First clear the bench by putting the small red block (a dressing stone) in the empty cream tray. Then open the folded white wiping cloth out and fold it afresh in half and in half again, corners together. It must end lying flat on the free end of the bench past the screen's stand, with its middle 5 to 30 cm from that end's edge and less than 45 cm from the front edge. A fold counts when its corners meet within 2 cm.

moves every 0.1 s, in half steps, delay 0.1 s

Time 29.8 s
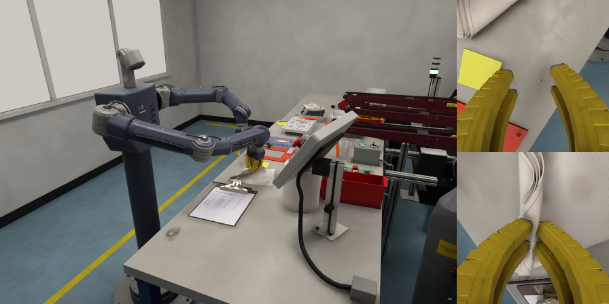C522 R528687638485596525551530419003e469627571 L519678675502598479401500490046e485609766

R471516544476500485500 L488494569493528501500
R471516544476500485500 L488494565494526499496
R474518543477500487500 L493496541496516498500
R475516541479500488500
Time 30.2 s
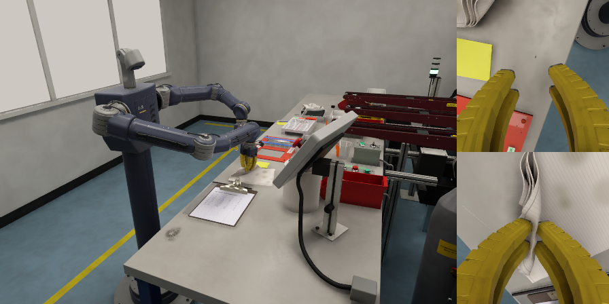C522 R522690647495599509553510416003e469627575 L516677689498597474400500508042e476607777

R478520534486500492500
R483522527494500495500
R486524522
R490522517500500500522
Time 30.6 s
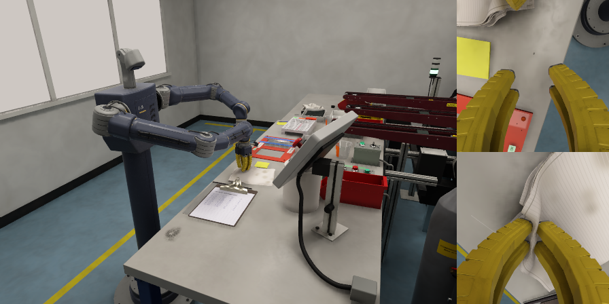C522 R518694654500600500553500415003e469627583 L516676689498597474400500509042e475606778

R493514510
hold
hold
hold
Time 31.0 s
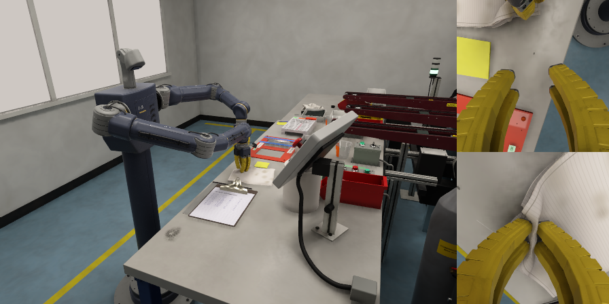C522 R516697656500600500553500415008e469629585 L516676689498597474400500509042e475606778

hold
hold
hold
R500488500500500500506
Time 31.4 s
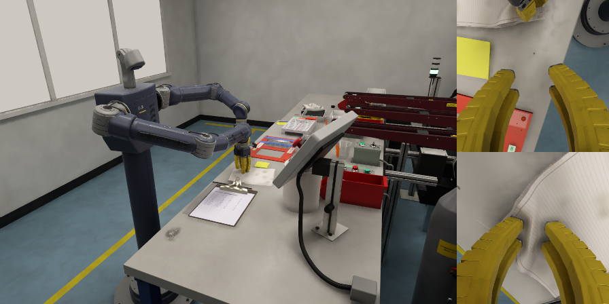C522 R516697656500600500553500416026e469629585 L516676689498597474400500509042e475606778

R500476500
R500480500
R500494500
hold
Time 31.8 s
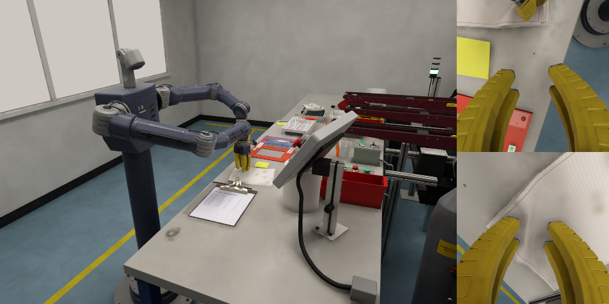C522 R516693656500600500553500415034e469627584 L516676689498597474400500509042e475606778

hold
R498508505
R494516508
R495518506e494518508
R499514502
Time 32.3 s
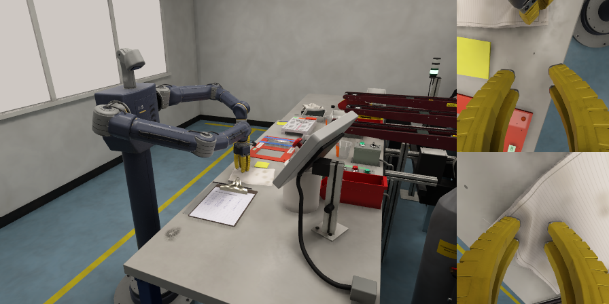C522 R516696657500600500554500416034e469628585 L516676689498597474400500509042e475606778

hold
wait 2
R500502500500500500490
R500502500500500500490
R500502500498500499490
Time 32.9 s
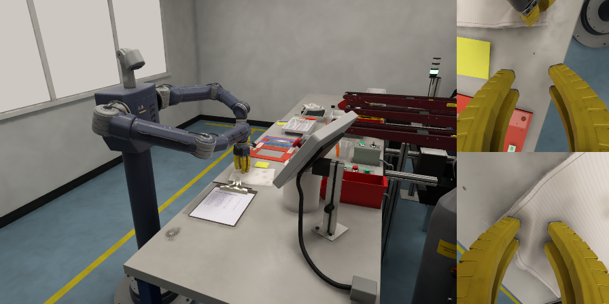C522 R516697657500600500553500415034e468629585 L516676689498597474400500509042e475606778

hold
R500502500500500500490
R501502498500500500490
R501502498500500500490
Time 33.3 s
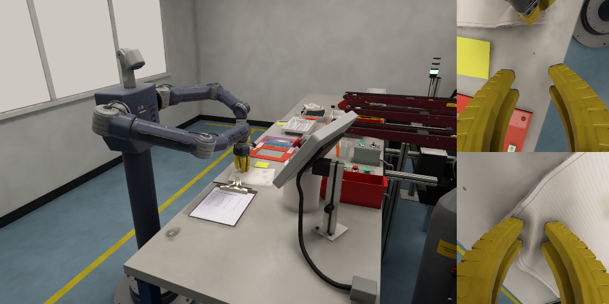C522 R516697658500600500553500416022e468629586 L516676689498597474400500509042e475606778

R500500500500500500491
R500500500500500500493
R500500500500500500494
hold
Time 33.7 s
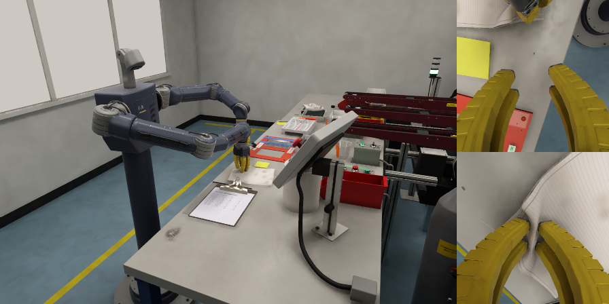C522 R516697657500600500553500415009e468630585 L516676689498597474400500509042e475606778

hold
hold
hold
R500500500500500500490
hold
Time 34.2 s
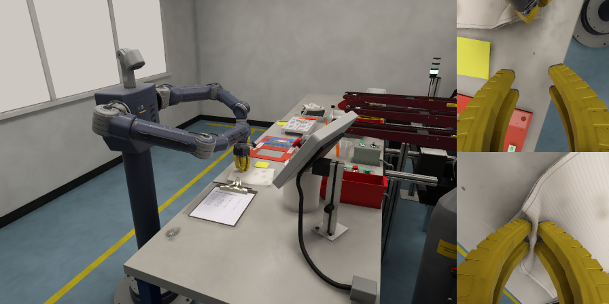C522 R516697657500600500553500415004e468630585 L516676689498597474400500509042e475606778

hold
hold
R500502500500500500538
hold
hold
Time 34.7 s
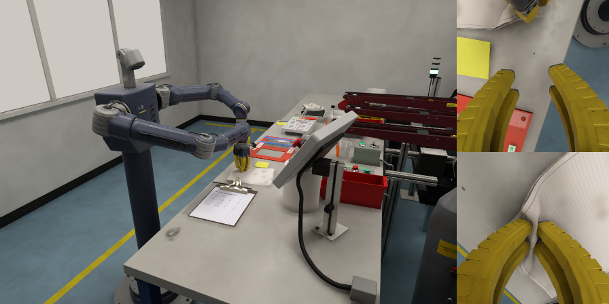C522 R516697657500600500553500415003e468630585 L516676689498597474400500509042e475606778

hold
R500500500
hold
hold
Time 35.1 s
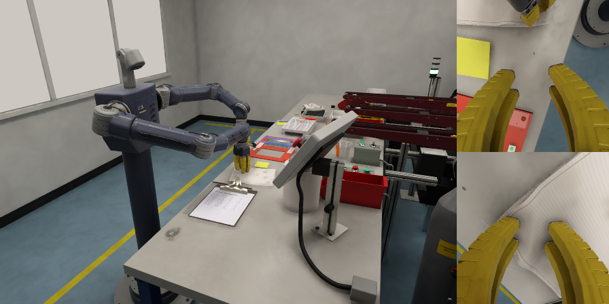C522 R516697657500600500553500416040e468629585 L516676689498597474400500509042e475606778

hold
R500500500
R500490500
R503482493500500500490
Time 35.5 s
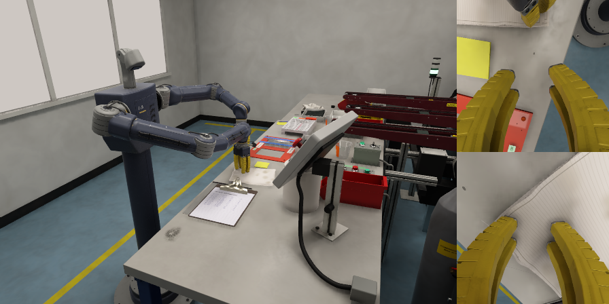C522 R516696657500600500553500416042e468629585 L516676689498597474400500509042e475606778

R518486466500500500492
R528496447
R520502461
R507500485
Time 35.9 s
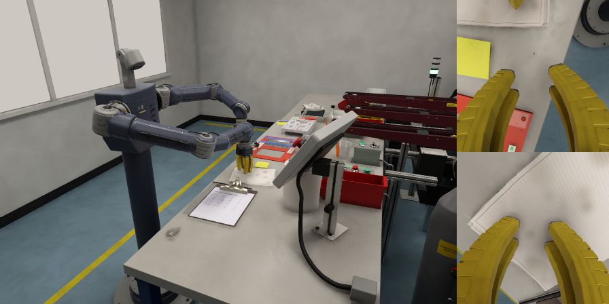C522 R520694650500600500553500415035e469627581 L516676689498597474400500509042e475606778

hold
hold
hold
R501500503
hold
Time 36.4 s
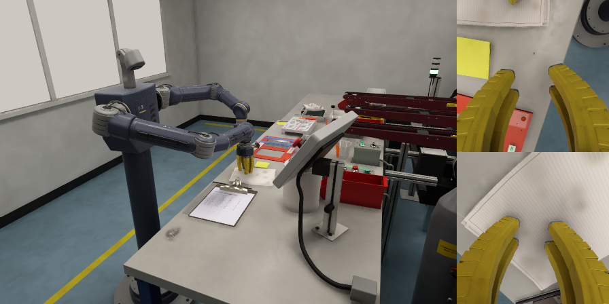C522 R520694649500600500554500416036e469627580 L516676689498597474400500509042e475606778

R500500500
hold
R500502500
R500510500
R500516500
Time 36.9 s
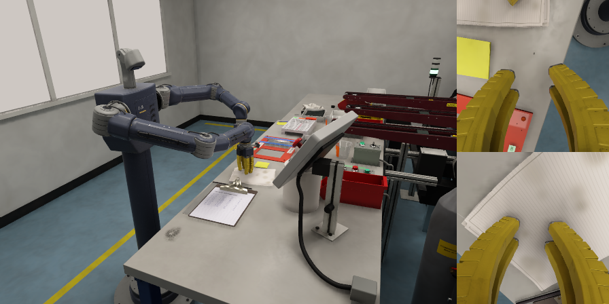C522 R520694650500600500553500416036e469627580 L516676689498597474400500509042e475606778

R500514500
R500508500
R500504500
hold
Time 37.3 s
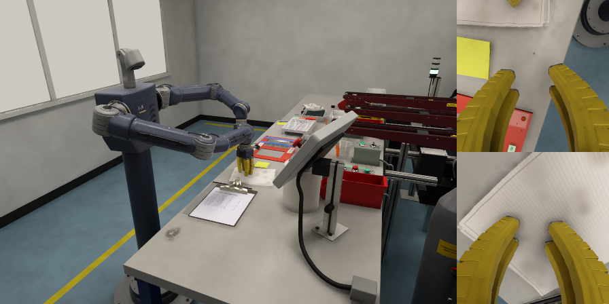C522 R520697649500600500554500416036e469628580 L516676689498597474400500509042e475606778

hold
R500502500500500500490
R500502500500500500490
R500502500500500500490
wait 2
R500502500500500500490
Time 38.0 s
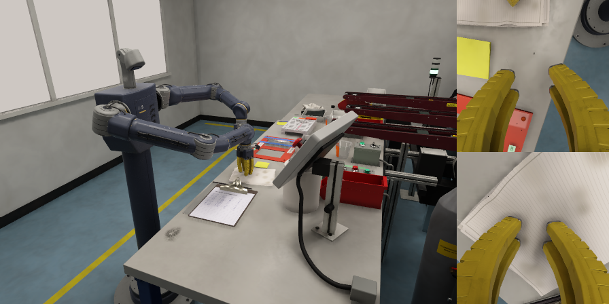C522 R520697649500600500553500416028e469628580 L516676689498597474400500509042e475606778

R500502500500500500490
R500502500500500500490
R500500500500500500490
R500500500500500500492
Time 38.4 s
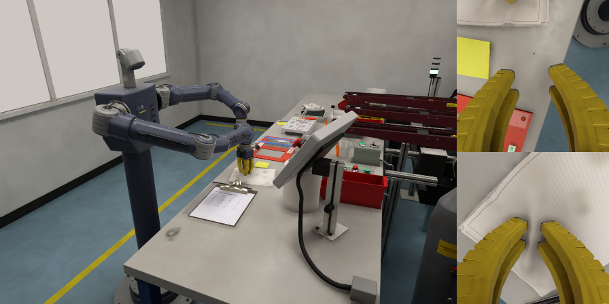C522 R520697649500600500553500416014e469628580 L516676689498597474400500509042e475606778

R500500500500500500493
hold
hold
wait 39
R500496500
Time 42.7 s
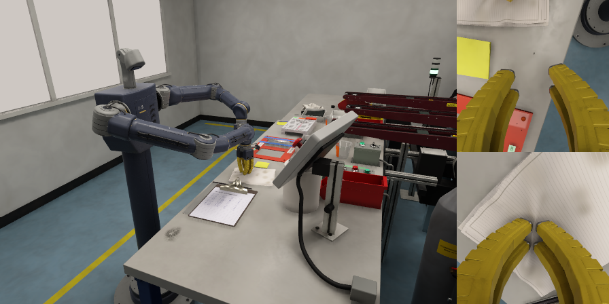C522 R520697649500600500553500416005e469628580 L516676689498597474400500509042e475606778

R500494500500500500525
R500494500
hold
hold
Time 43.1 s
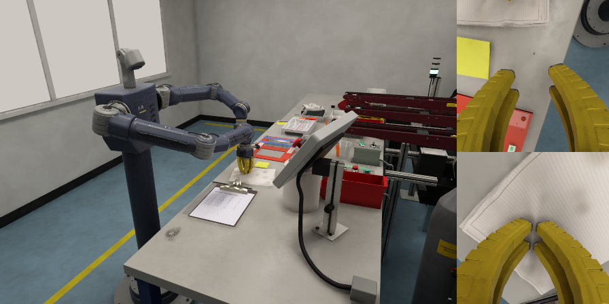C522 R520696649500600500553500416006e469628580 L516676689498597474400500509042e475606778

hold
hold
hold
hold
R500504500
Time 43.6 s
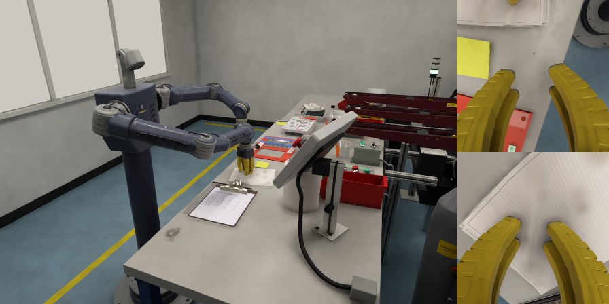C522 R520696649500600500553500416032e469628580 L516676689498597474400500509042e475606778

R500508500500500500468
hold
hold
hold
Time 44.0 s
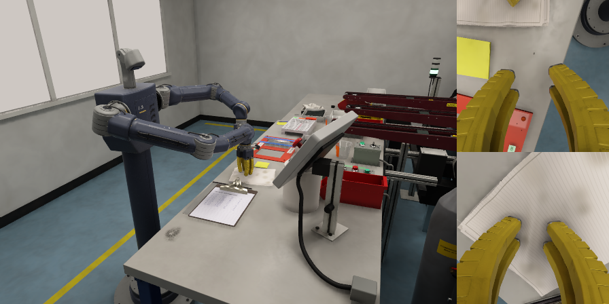C522 R520697649500600500554500416032e469628580 L516676689498597474400500509042e475606778

hold
hold
hold
hold
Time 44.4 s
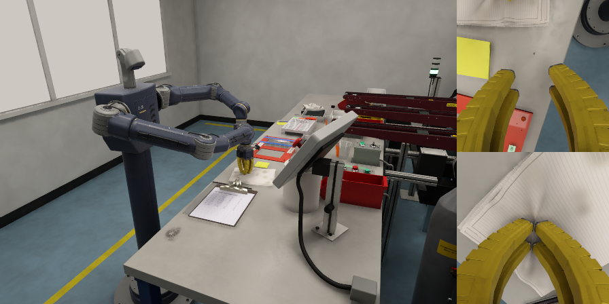C522 R520697649500600500554500416001e469628580 L516676689498597474400500509042e475606778

hold
hold
hold
hold
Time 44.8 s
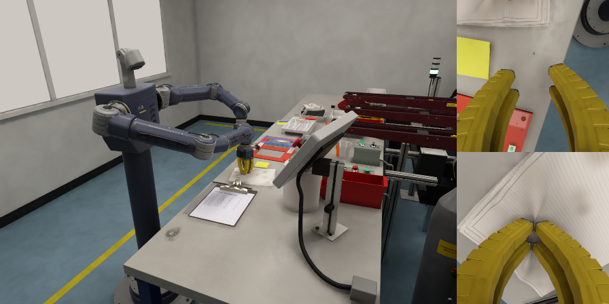C522 R520697649500600500553500416001e469628580 L516676689498597474400500509042e475606778

hold
R502486496
R505474494
R506466492
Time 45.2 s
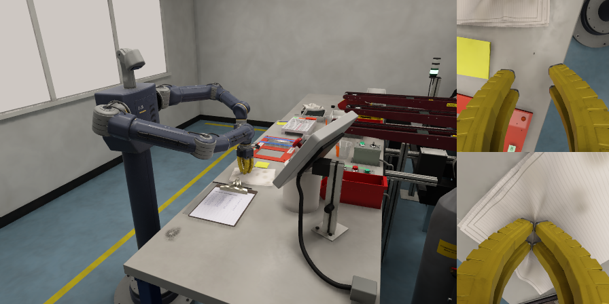C522 R520695649500600500553500415001e469628580 L516676689498597474400500509042e475606778

R506464492
R508458486
R508452482e506474487
R508448482
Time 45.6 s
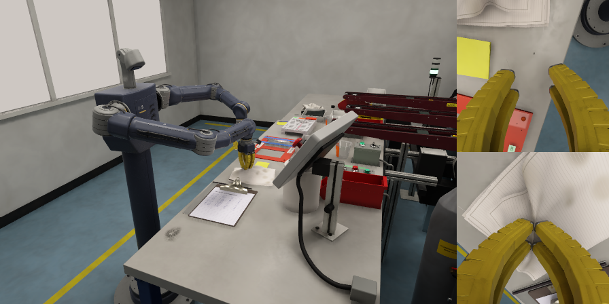C522 R522687646501600500553500415001e470622578 L516676689498597474400500509042e475606778

R508448482
R511446481
R509452484
R507470490
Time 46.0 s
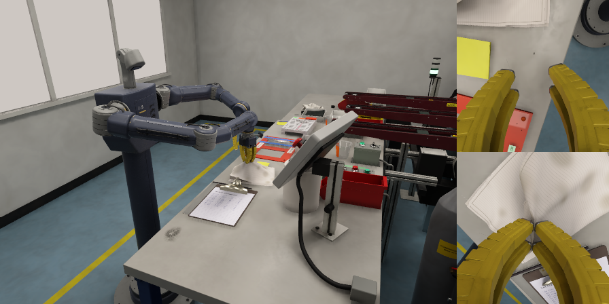C522 R524675642500600500553500415001e471615574 L516676689498597474400500509042e475606778

R502488496
hold
hold
R500502500
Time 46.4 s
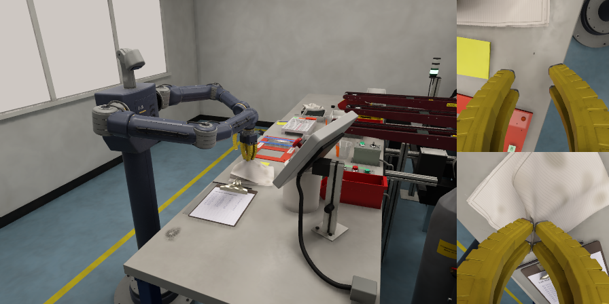C522 R524673642500600500554500416001e472612573 L516676689498597474400500509042e475606778

hold
hold
hold
hold
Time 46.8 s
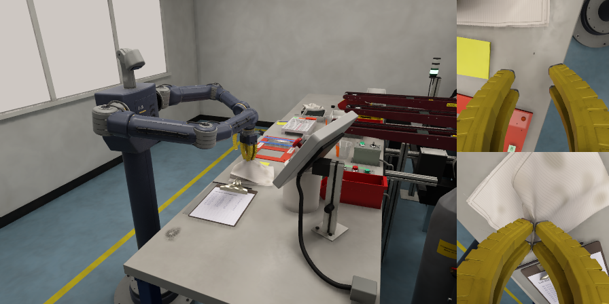C522 R524673642500600500553500416001e472613573 L516676689498597474400500509042e475606778

hold
hold
hold
hold
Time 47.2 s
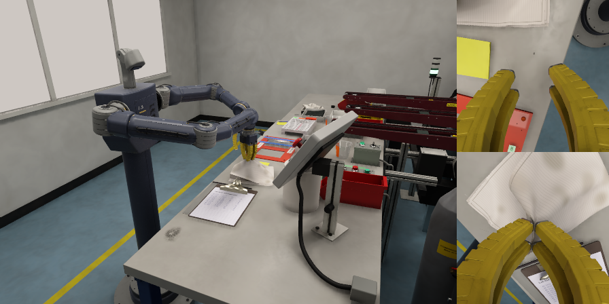C522 R524673642500600500554500416001e472612573 L516676689498597474400500509042e475606778

hold
hold
hold
hold
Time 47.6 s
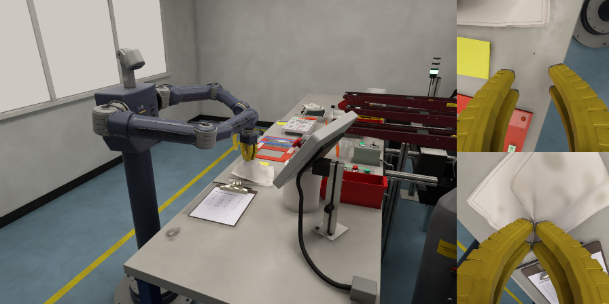C522 R524673642500600500553500416001e472612573 L516676689498597474400500509042e475606778

hold
hold
hold
hold
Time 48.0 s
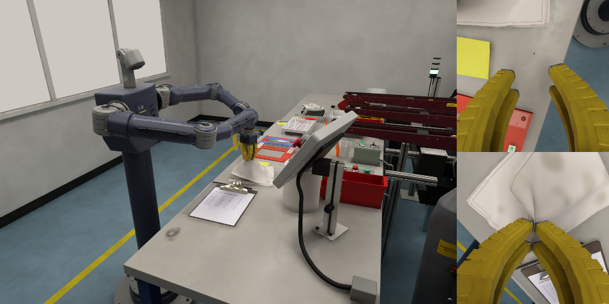C522 R524673642500600500554500416001e472612573 L516676689498597474400500509042e475606778

hold
hold
hold
hold
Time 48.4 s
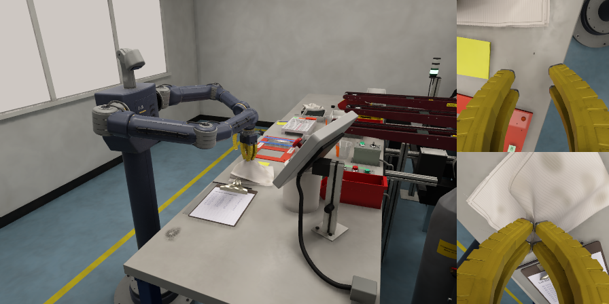C522 R524673642500600500553500416001e472613573 L516676689498597474400500509042e475606778

hold
hold
hold
hold
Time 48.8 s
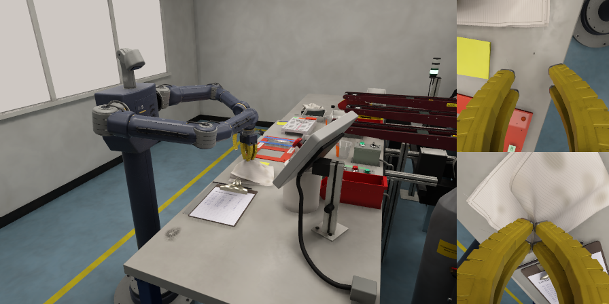C522 R524673642500600500554500416001e472612573 L516676689498597474400500509042e475606778

hold
hold
hold
hold
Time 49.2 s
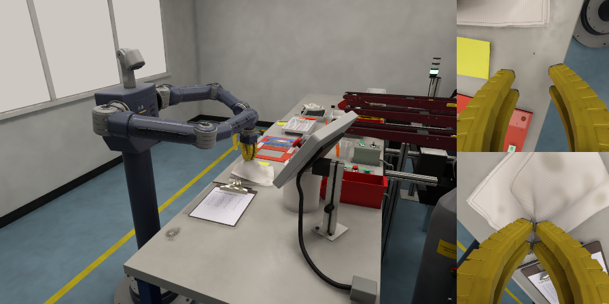C522 R524673642500600500553500416001e472613573 L516676689498597474400500509042e475606778

hold
hold
hold
hold
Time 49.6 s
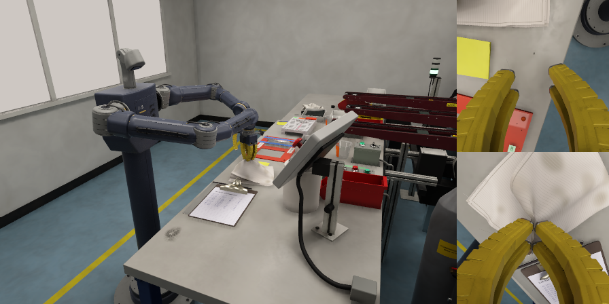C522 R524673642500600500553500415001e472612573 L516676689498597474400500509042e475606778

hold
hold
hold
hold
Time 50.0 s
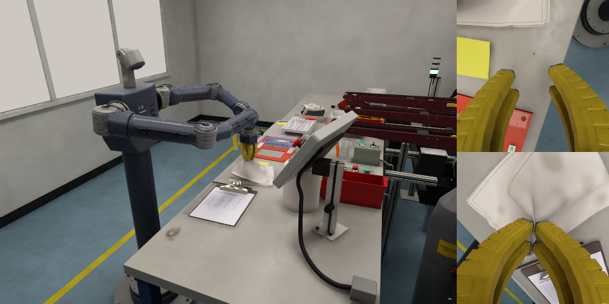C522 R524673642500600500553500415001e472612573 L516676689498597474400500509042e475606778

hold
hold
hold
hold
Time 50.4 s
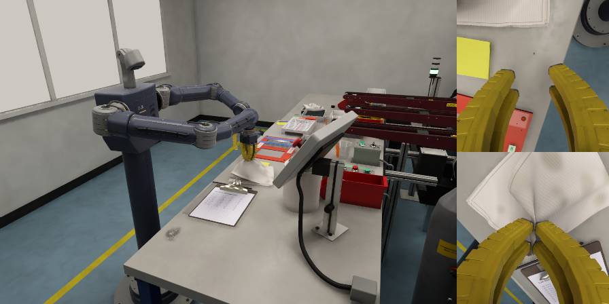C522 R524673642500600500553500416001e472613573 L516676689498597474400500509042e475606778

hold
hold
hold
hold
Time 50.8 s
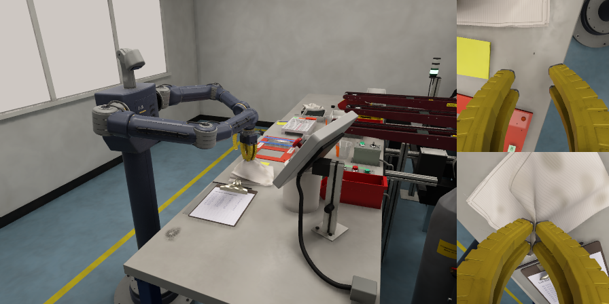C522 R524673642500600500554500416002e472613573 L516676689498597474400500509042e475606778

hold
hold
hold
hold
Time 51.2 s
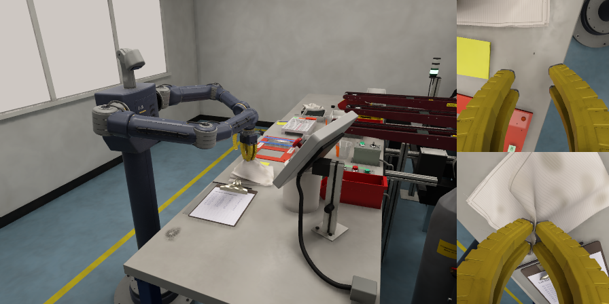C522 R524673642500600500553500416002e472613573 L516676689498597474400500509042e475606778

hold
hold
hold
hold
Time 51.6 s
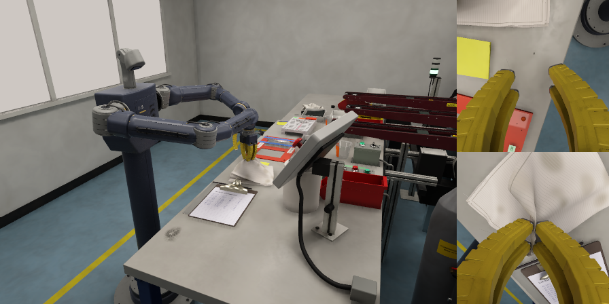C522 R524673642500600500554500416001e472612573 L516676689498597474400500509042e475606778

hold
hold
hold
hold
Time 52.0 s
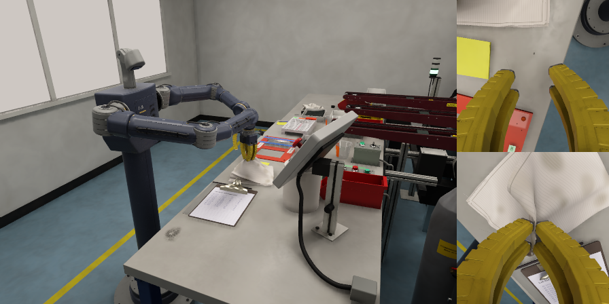C522 R524673642500600500553500416001e472612573 L516676689498597474400500509042e475606778

hold
hold
hold
hold
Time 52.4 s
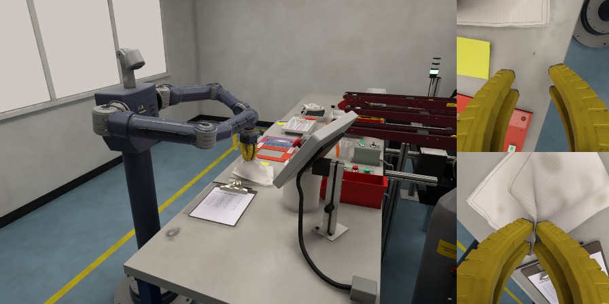C522 R524673642500600500553500416001e472612573 L516676689498597474400500509042e475606778

hold
hold
hold
hold
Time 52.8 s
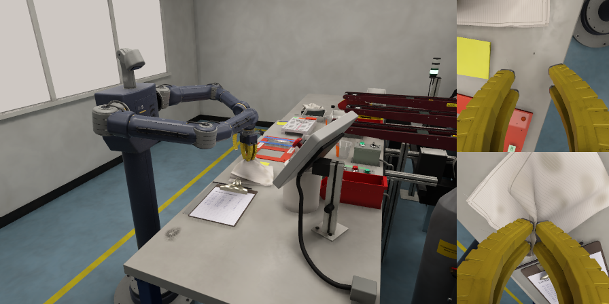C522 R524673642500600500553500416001e472612573 L516676689498597474400500509042e475606778

hold
hold
hold
hold
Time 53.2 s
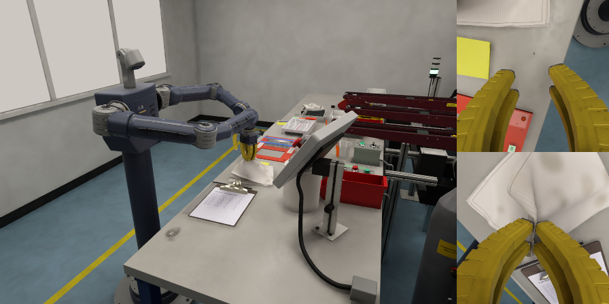C522 R524673642500600500553500416001e472612573 L516676689498597474400500509042e475606778

hold
hold
hold
hold
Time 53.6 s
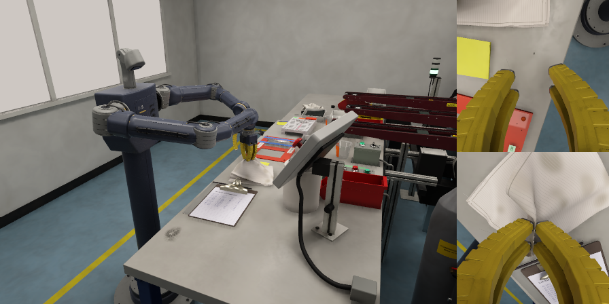C522 R524673642500600500553500415001e472613573 L516676689498597474400500509042e475606778

hold
hold
hold
hold
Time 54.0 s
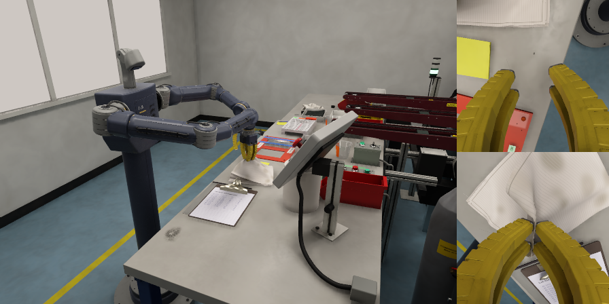C522 R524673642500600500553500416001e472613573 L516676689498597474400500509042e475606778

hold
hold
hold
hold
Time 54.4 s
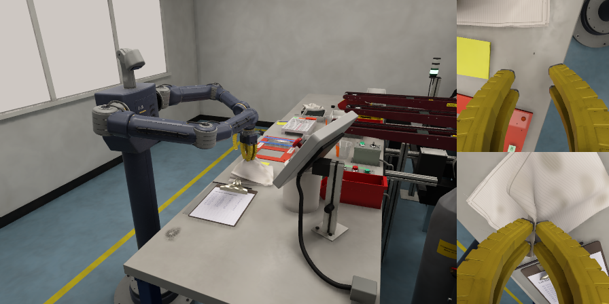C522 R524673642500600500553500416001e472612573 L516676689498597474400500509042e475606778

hold
hold
hold
hold
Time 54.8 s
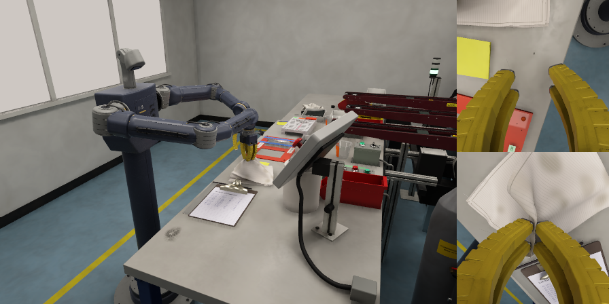C522 R524673642500600500553500416001e472612573 L516676689498597474400500509042e475606778

hold
hold
hold
hold
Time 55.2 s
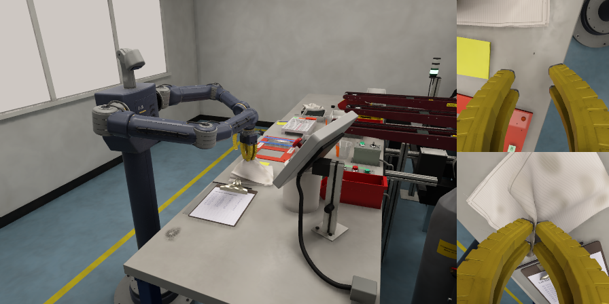C522 R524673642500600500553500416001e472612573 L516676689498597474400500509042e475606778

hold
hold
hold
hold
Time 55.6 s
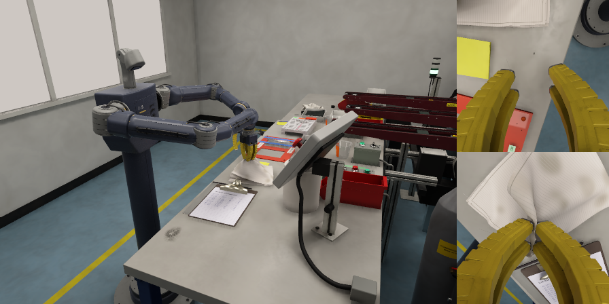C522 R524673642500600500553500415001e472612573 L516676689498597474400500509042e475606778

hold
hold
hold
hold
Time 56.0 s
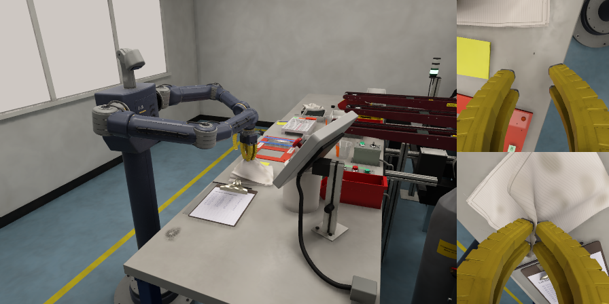C522 R524673642500600500553500415001e472612573 L516676689498597474400500509042e475606778

hold
hold
hold
hold
